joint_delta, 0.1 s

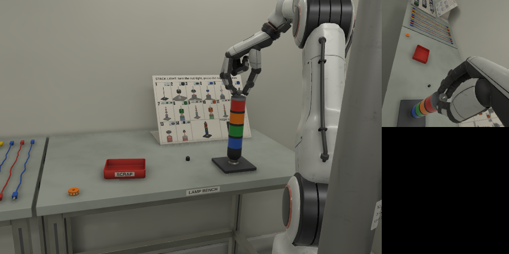R joints 43 24 65 4 105 -120, 583 -297 276, 2 -2 -100, 73 68 0, 16, tips 22 49 176, 34 86 178, 9 87 177, -14 60 79, -31 59 72. Torso joints 389. Camera -215 487 461, 77 -57 -28, -58 -81 4

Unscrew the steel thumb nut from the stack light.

R498547431450601410486t500501499i500500500m500499499r500500500l501500500
